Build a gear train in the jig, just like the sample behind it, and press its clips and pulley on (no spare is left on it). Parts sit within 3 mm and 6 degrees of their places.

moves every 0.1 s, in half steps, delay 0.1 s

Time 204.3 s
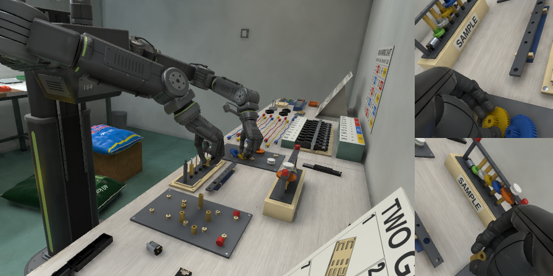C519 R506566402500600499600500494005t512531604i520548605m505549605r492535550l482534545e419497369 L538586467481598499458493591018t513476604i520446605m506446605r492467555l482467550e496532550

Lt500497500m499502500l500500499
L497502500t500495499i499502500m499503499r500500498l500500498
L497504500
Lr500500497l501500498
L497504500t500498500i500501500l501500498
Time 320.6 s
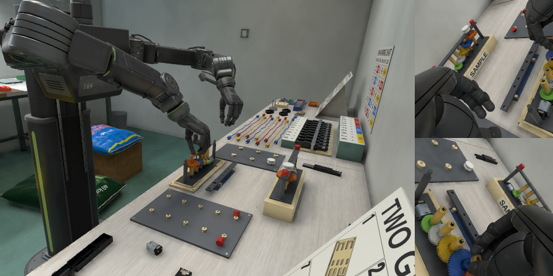C519 R498572430501600499600499502005t512529605i520546605m505547605r492535548l482535544e429499376 L520559468488599493447500585018t513476604i520445606m505445605r492466555l482467550e494514564

R497514500t500504499r500500502
R497512500l500500501
hold
hold
Rt500505499
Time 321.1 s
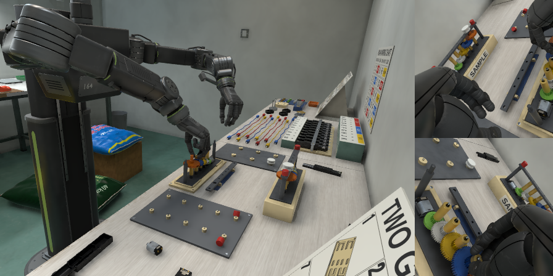C519 R498574430501600499600499502005t512529605i520546605m505547605r492535551l482534545e429500376 L520559468488599493447500585018t513476604i520445606m505445605r492466555l482467550e494514564

hold
Rm500497498
Rr500500499
hold
Rt500506498m500497499
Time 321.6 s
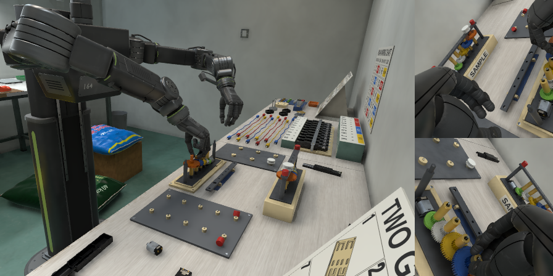C519 R498574430501600499600499502005t512529605i520546605m505547604r492535550l482534546e429500376 L520559468488599493447500585018t513476604i520445606m505445605r492466555l482467550e494514564

hold
R498500497l501500499
hold
Rm500496498
Ri499497498
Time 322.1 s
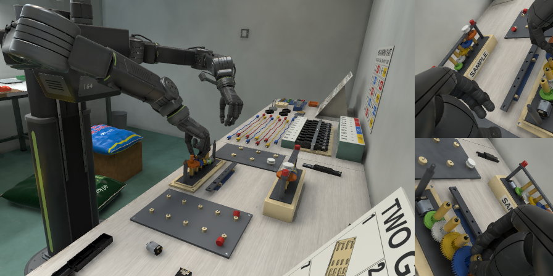C519 R498574430501600499600499502005t512529604i520546605m505547605r492535550l482534545e429501376 L520559468488599493447500585018t513476604i520445606m505445605r492466555l482467550e494514564

R497498500
Rr499500499
R497498500t500504499i500497499m500497499r500500499
Rt500501500i500499500m500499500r501500500
Rt500499500i500501500m500501500r500500501
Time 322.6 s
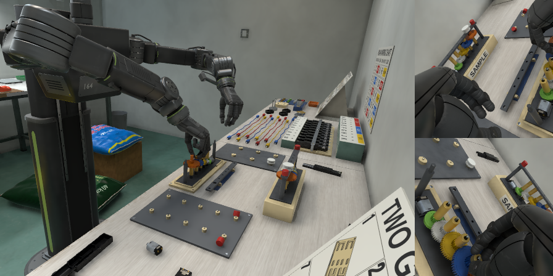C519 R498574430501600499600499502005t512529605i520546605m506547605r492535549l482534545e429501376 L520559468488599493447500585018t513476604i520445606m505445605r492466555l482467550e494514564

Rt500499500i500502500m500501500
Rt500498500i500502500m500502500
Rt500497500i500503500m500503500
Rt500496500i500504500m500504500
Ri500504500m500504500l500500501
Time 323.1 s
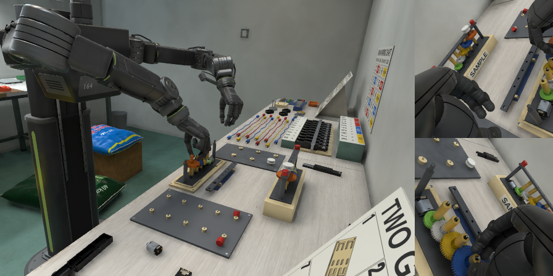C519 R498574430501600499600499502011t512526605i520550605m506550605r492535550l482534545e429500376 L520559468488599493447500585018t513476604i520445606m505445605r492466555l482467550e494514564

Rt500499500i500503500r500499502l500500502
Ri500502500m500502500r500498503l500500503
hold
Rt501500500r500499502l500500502
Rr500500502
Rl500500501
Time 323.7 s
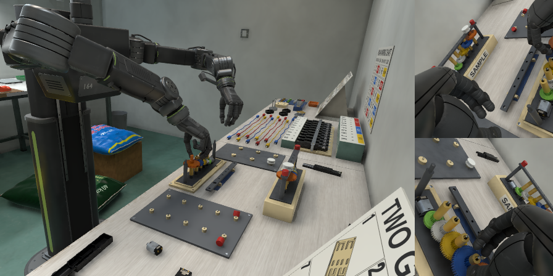C519 R498574430501600499600499502017t513524605i520554605m506554605r492533554l482534548e429500376 L520559468488599493447500585018t513476604i520445606m505445605r492466555l482467550e494514564

Rl500500501
Rr500500501l500499502
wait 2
R497496500
R497492500
R497484500
R498476501
R498468501500502500500
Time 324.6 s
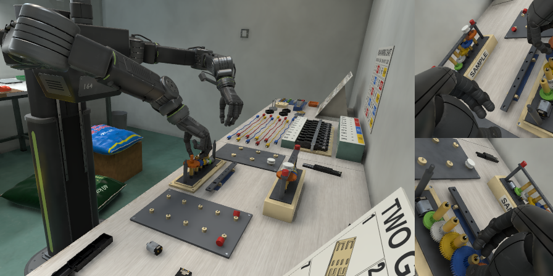C519 R498573430501600499600499502017t513524605i520554605m506554605r492533555l482533550e429500376 L520559468488599493447500585018t513476604i520445606m505445605r492466555l482467550e494514564

R501462502
R510466500500508500500
R519474499500514500500
R529486499500520500500
R535494497502524499500t500498500i500503500m500503500
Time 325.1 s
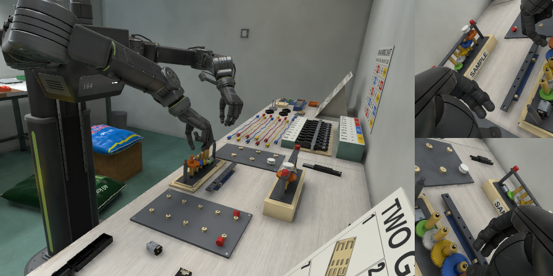C519 R499568430501600499600499498017t513524605i520554605m506554605r492533555l482533550e429497376 L520558468488599493447500585018t513476604i520445606m505445605r492466555l482467550e494514564

R539500496501526502500t500497500i500504500m500504500e531502529
R539504496503528500500e533504531
R540504498500528500500
R540504498500528500500
R540502498500528500500
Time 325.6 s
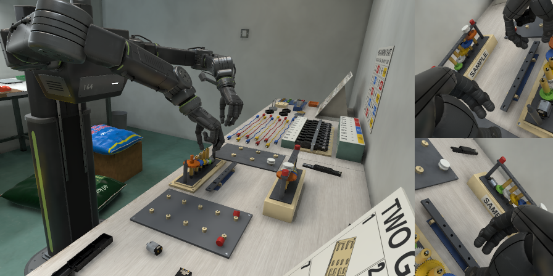C519 R507568429500600500598500481024t513522605i520557605m506558605r492533555l482533550e435497381 L520559468488599493447500585018t513476604i520445606m505445605r492466555l482467550e494514564

R542502499500528500500
R542504499500526500500
R540506500502526499500
R532516499502522499500
R522528499500516497500
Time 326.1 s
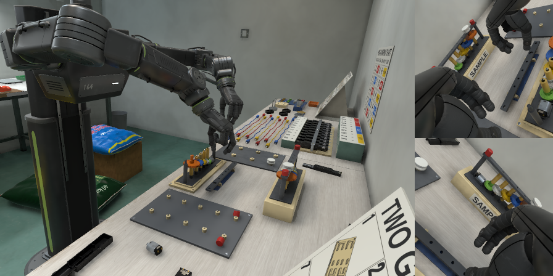C519 R515568429499600500593500464024t513521605i520558605m506558605r492533555l482533550e441499388 L520559468488599493447500585018t513476604i520445606m505445605r492466555l482467550e494514564

R512540499499510498500
R503544498
R499544498
R497538500
R497528500
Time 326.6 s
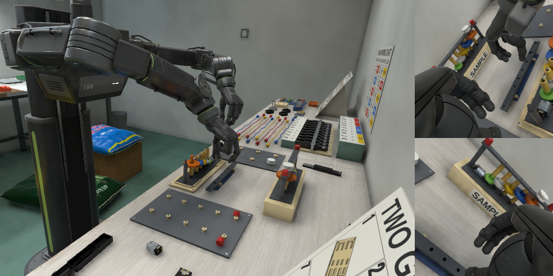C519 R518575429500600500590500457024t513521605i520558605m506558605r492533555l482533550e444503391 L520559468488599493447500585018t513476604i520445606m505445605r492466555l482467550e494514564

R497518500
hold
R499504498
hold
hold
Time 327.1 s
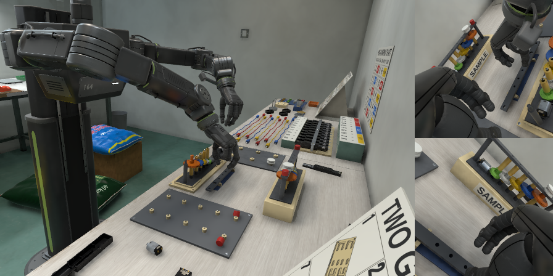C519 R518579429500600500590500457024t513521605i520558605m506558605r492533555l482533550e444506392 L520559468488599493447500585018t513476604i520445606m505445605r492466555l482467550e494514564

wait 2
R497500500
hold
R497504500
R496506501
R496510501
R496514501
